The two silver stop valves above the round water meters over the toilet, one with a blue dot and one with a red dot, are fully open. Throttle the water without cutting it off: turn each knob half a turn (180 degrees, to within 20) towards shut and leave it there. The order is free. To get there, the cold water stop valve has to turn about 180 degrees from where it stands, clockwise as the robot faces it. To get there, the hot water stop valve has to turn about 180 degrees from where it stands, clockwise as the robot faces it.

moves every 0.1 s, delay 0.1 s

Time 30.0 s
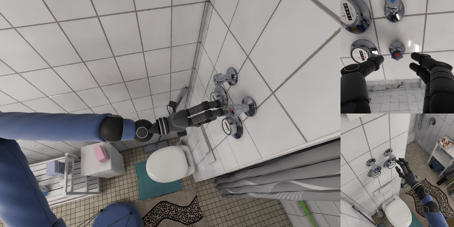C563 R544623309597500526504401487065t500455677i515543678m485543678e350619292

R527498503t500512500i500488500m500488500e530498513
R523498503500499499500t500513500i500488500m500488500e526500512
R515497502500499499500t500513500i500488500m500488500
R510497500t500502500i500499500m500499500
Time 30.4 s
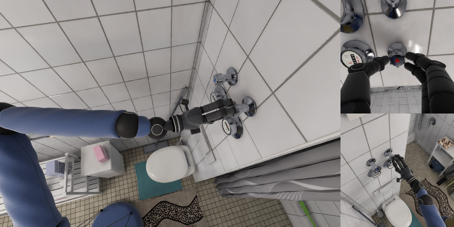C563 R556623312597500526504401487036t500470677i515529678m485529678e361617296

R505496499t500509496i500496498m500495498
R503497499t500520491i500488495m500487495
Rt500531486i500480492m500479492
Rt500529488
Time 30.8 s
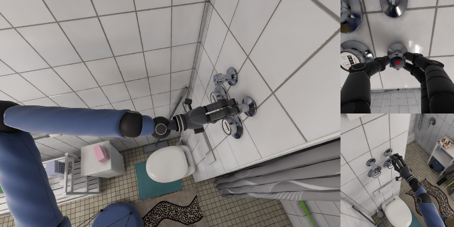C563 R558623313597500526504401487031t500472676i515525677m485526677e364617298

R500496498505500501500t500529488i500481494m500479493
R500496498512500503500
R500496498523500505500e504490496
R500497498532500508500e504484493
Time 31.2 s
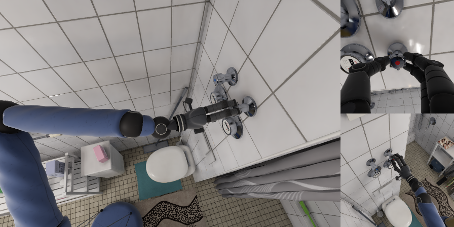C563 R558623313597500526507403476030t500472676i515524677m485525677e364616298

R500497498541500511500e505481491
R500497498548500512500e506479489
R500497498551500513500
R500497497552500514500e507477487
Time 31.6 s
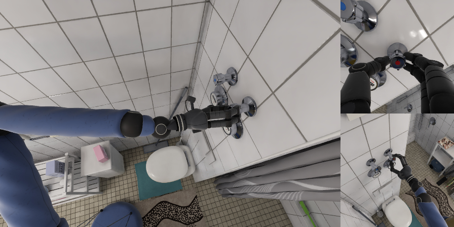C563 R558623313597500526520436426030t500472676i515524677m485526677e365607293

R500498497551500514500e508476486
R500498497552500513500e510476486
R500498497552500513500
R500499497552500514500e511478486
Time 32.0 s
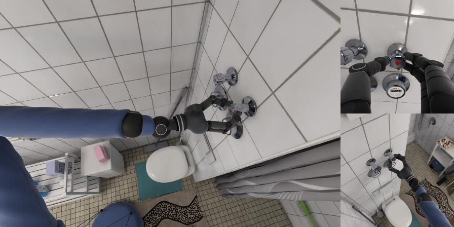C563 R558623313597499526526507404030t500472676i515524677m485526677e366597286

R500499498552500514500e512477485
R500499498552500514500e513478485
R500499498552500513500e513479485
R500499498552500513500
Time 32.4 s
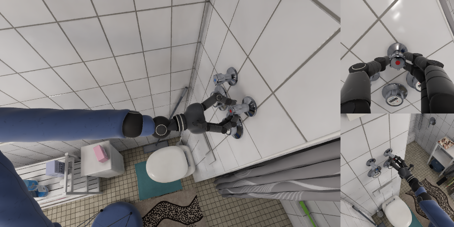C563 R558622312597500526517574435030t500472676i515524677m485526677e370587279

R500499499550499513500e515481486
R500499499545499512500
R500499499538500510500e514485489
R500499499528500507500
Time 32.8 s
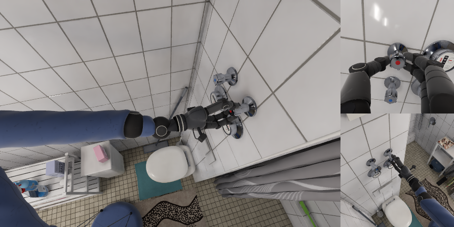C563 R558622312597500526501600497030t500473676i515524677m485526677e374578271

R500500500519500505500
hold
hold
R500499500501499500500
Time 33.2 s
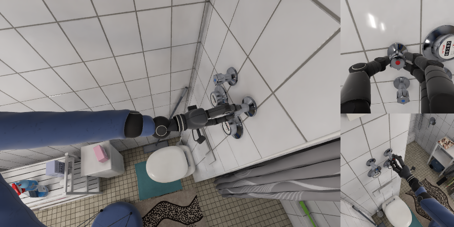C563 R558622312597500525495598518030t500473676i515524677m485526677e376575269

hold
hold
R498499500t500518494i500488496m500487496
R495499499500500500500t500503499i500498499m500498499
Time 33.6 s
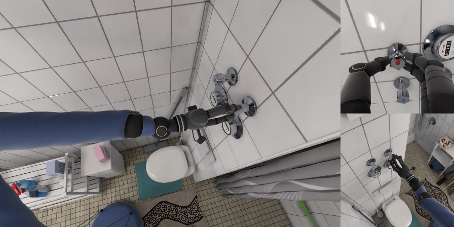C563 R558622312597500526495598519030t500472676i515524677m485526677e376575268

R486499497497500499500t500499500i500501500m500501500
R476499496492500498500t500498500i500502500m500502500e480507499
R470498498486500496500t500498499i500503500m500504500e475510500
R471498502482500495500t500495499i500507500m500507500e475514504
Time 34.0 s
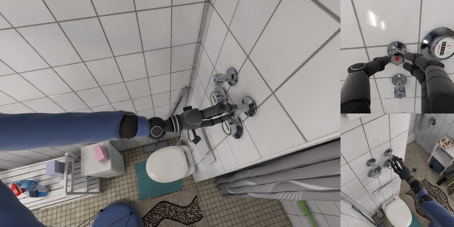C563 R552623312597500526497599511035t500470676i515526677m485527677e371576267

R475499509477500494500t500486501i500516501m500515501e478518509
R480500515473501493500t500479501i500523501m500522501e480520512
R486500520470501492500t500482501i500519501m500519501e484522515
R489499524468500492500m500511500e487524517
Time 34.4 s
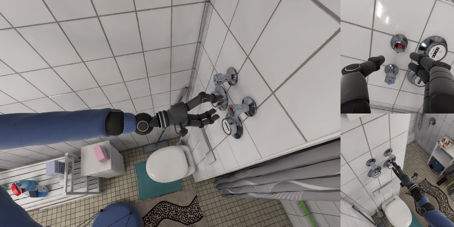C563 R542623317597500526507597475071t500452677i515545678m485546678e360582268

R490497526467500492500i500505500e489524518
R489496527467500491500e490524518
R489497526467500491500m500501500e492524518
R490497526468500492500e493525517
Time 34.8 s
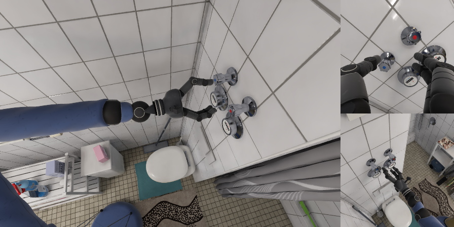C563 R539623329597500526518572433084t500446677i515553678m485552678e354592274

R491497525470500492500e494523516
R492497523473499493500
R493497520477499494500
R495498515481500495500
